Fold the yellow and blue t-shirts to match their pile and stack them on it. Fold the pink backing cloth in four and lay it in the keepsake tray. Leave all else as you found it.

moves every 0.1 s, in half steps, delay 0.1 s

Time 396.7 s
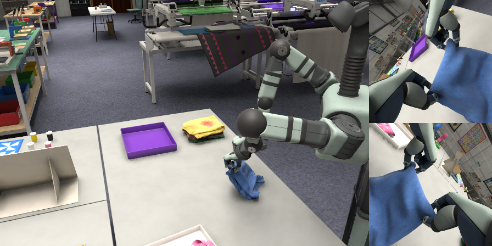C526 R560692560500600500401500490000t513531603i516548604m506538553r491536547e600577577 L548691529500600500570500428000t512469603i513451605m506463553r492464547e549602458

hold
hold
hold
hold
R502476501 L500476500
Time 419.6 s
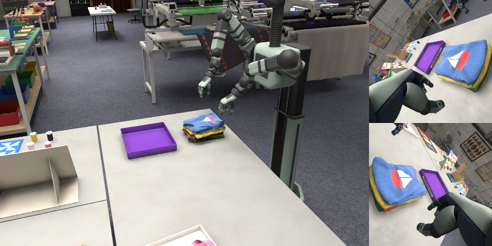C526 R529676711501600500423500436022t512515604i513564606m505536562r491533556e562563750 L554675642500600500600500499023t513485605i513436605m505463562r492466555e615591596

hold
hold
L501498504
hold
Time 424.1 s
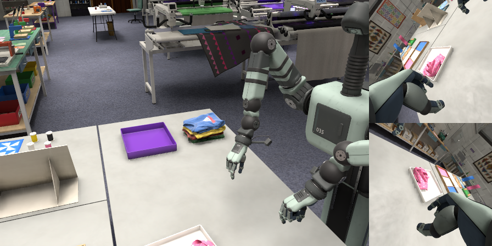C526 R546676500500600500432500427022t512515604i513564606m505536562r491533556e573563546 L580675435500600500599500513023t513485605i513436605m505463562r492466555e646591400

B507522503
B505517502
B504512501
B503507500
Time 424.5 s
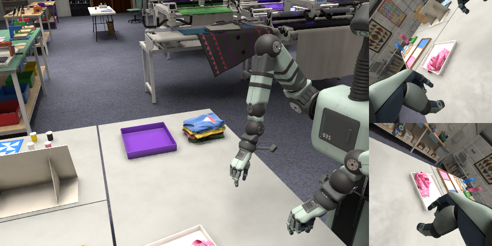C526 R548676489500600500433500426022t512515604i513564606m505536562r491533556e575563535 L582675425500600501599500514023t513485605i513436605m505463562r492466555e648591389

hold
hold
hold
hold
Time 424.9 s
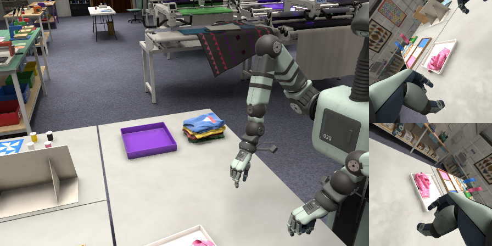C526 R548676489501600500433500426022t512515604i513564606m505536562r491533556e575563533 L582675425500600500599500513023t513485605i513436605m505463562r492466555e648591387

hold
hold
hold
hold
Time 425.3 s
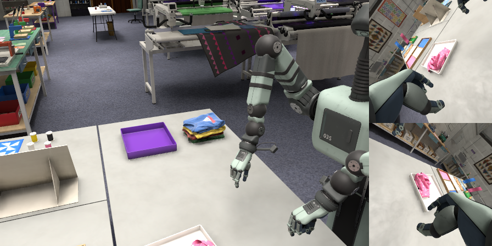C526 R548676488501600500433500426022t512515604i513564606m505536562r491533556e575563532 L582675424500600500599500514023t513485605i513436605m505463562r492466555e649591387

R485502489500498500500i500499500 L477502493t500499500
R468504475500496500500t500501500i500498500 L452504485500502500500
R459506471500494500500i500499500 L443506482t500495499i500505499
R457506470500494500500i500499500 L443508482500502500500t500499500i500502500
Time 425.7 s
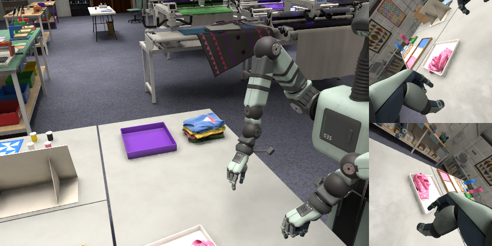C526 R543677485501600500434500425022t512516604i513563606m505536562r491533556e573565531 L575675422500600500599500513022t513485605i513437605m505463562r492466555e646592388

R459504471500494500500 L445506483t500496500i500504500
R463504472499494502500i500499500 L446504484499502502500t500501500i500499500
R463506470499494502500t500501500 L450506480499504502500i500499500
R461506469i500498500 L450508478t500501500i500499500
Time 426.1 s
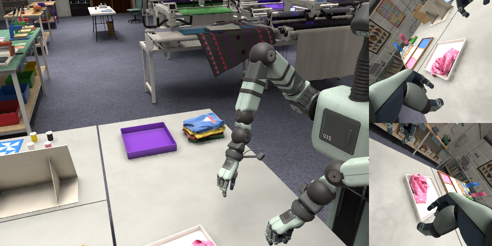C526 R534678478500600500438500422021t512516604i513563606m505536562r491533556e570569528 L562677418500600500599500511018t513482604i513439605m505463562r492466555e639594390

R459506469498496499500t500504499i500495499r500500499 L448508480e465520510
R461504469498494499500t500501500i500499500r501500500 L445506483500502500500t500499500i500501500
R461504471500494500500t500501500 L445506483t500496500i500503500
R464502474500494500500 L450506485499502502500t500499500i500501500
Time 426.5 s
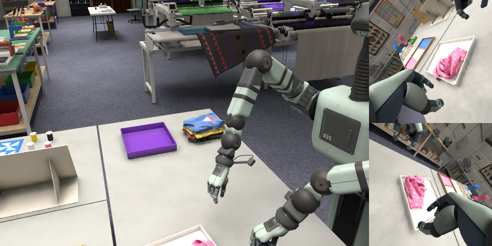C526 R525680470501600500441500419018t513518604i513560605m505536562r492533555e566574525 L550679413501600501600499509019t513483604i513439605m505463562r492466555e633597392

R480500483 L471504491
Rr499500500 L492500498
R504498501499500502500
hold
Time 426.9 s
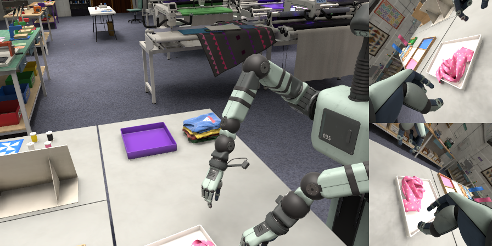C526 R521680467501600500443501418018t513518604i513561606m505536562r492533556e564578523 L544680411500600500600500509017t513481604i513440605m505463562r492466555e628599394

R501498502 L500498500500498500500
L493498489506488500500
L486500479512478502500
L482500476514472502500
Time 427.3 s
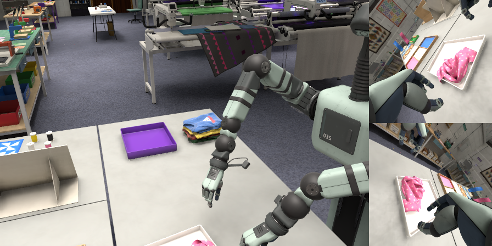C526 R521680467500600500443500418018t513518604i513561606m505536562r491533556e564578523 L543680409500600504599500515017t513482604i513440605m505463562r492466555e628599394

L484500476515472500500
L483500480515472500500
L482502482514472502500
L484504483514470502500t500496499i500504499
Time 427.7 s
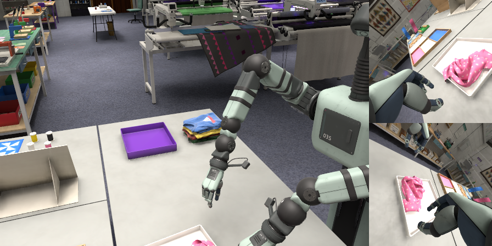C526 R521680467500600500443500418018t513518604i513561606m505536562r491533556e564578523 L539681404497599515594498535017t513482604i513440605m505463562r492466555e626602395

L484506483515470500500t500499500i500501500
L484506485515472500500t500497500i500503500
L486506485514472502500t500502501i500498501
L487508488514472502500t500501500i500499500
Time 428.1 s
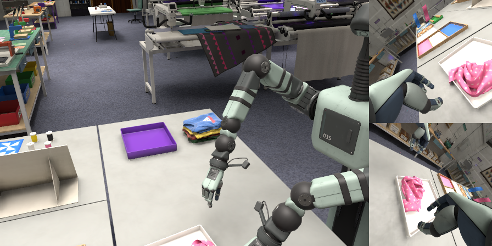C526 R521680467500600500443500418018t513518604i513561606m505536562r491533556e564578523 L535682401492597524583493555014t513479604i513442605m505463562r492466555e623605396

L485506489514472502500
L485508489514472502500
L486508490513472500500
L488510492515472500500e482530511
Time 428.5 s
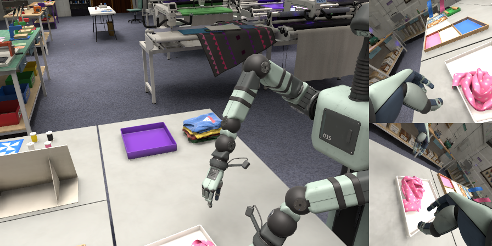C526 R521680467500600500443500418018t513518604i513561606m505536562r491533556e564578523 L531684398485593532570487570016t513481604i513441605m505463562r492466555e621608397

L488510492514472502500e482530511
L490512491514472502500
L489510495514472502500
L489510495515472500500t500497500i500502500
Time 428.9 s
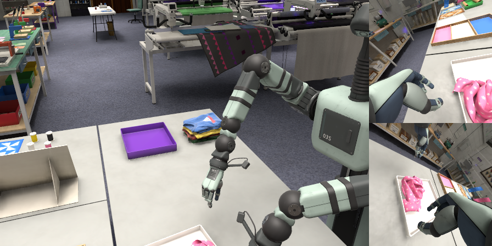C526 R521680467500600500443500418018t513518604i513561606m505536562r491533556e564578523 L528687396476589539554479582016t513481604i513441605m505463562r492466555e618613399

L489512495515472500500t500500501i500500501
L490512497514472502500t500497500i500502500
L494512498512472502500t500501500i499500500
L494510498514472502500i499500500
